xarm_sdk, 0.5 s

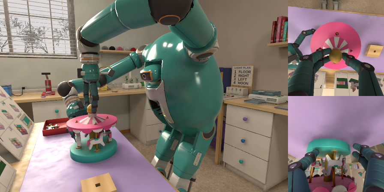R 457 65 45, -28 64 -71, -90 -44 -3, 86, tips 0 -52 145, 12 51 146, -12 51 147. L 450 141 169, 0 0 -100, -4 100 0, 24, tips 0 22 145, 12 -19 146, -12 -20 147. Base. Camera 537 722 298, -43 -89 -16, -90 44 0
right.set_servo_cartesian([456.7, 64.6, 45.0, -177.3, 44.5, -62.3])
right.set_gripper_position(580)
right.move_thumb(0.0, -52.5, 144.7)
right.move_index(11.5, 50.8, 146.5)
right.move_middle(-11.5, 50.5, 146.8)
left.set_servo_cartesian([450.3, 140.7, 169.0, -179.8, 0.1, -177.6])
left.set_gripper_position(162)
left.move_thumb(0.0, 21.6, 145.1)
left.move_index(11.5, -19.2, 146.3)
left.move_middle(-11.5, -20.0, 146.5)
base.move(0.0, 0.0, 0.0)

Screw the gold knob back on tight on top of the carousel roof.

right.set_servo_cartesian([456.6, 63.9, 37.2, -179.8, 44.1, -64.1])
right.set_gripper_position(605)
right.move_thumb(0.0, -55.6, 145.7)
right.move_index(11.5, 51.2, 146.4)
right.move_middle(-11.5, 50.9, 146.8)
left.set_servo_cartesian([451.7, 141.5, 167.9, -179.8, 0.2, -208.5])
left.set_gripper_position(61)
left.move_thumb(0.0, -3.7, 133.8)
left.move_index(11.5, -0.9, 138.9)
left.move_middle(-11.5, -0.7, 139.1)
base.move(-0.1, 0.0, 0.0)
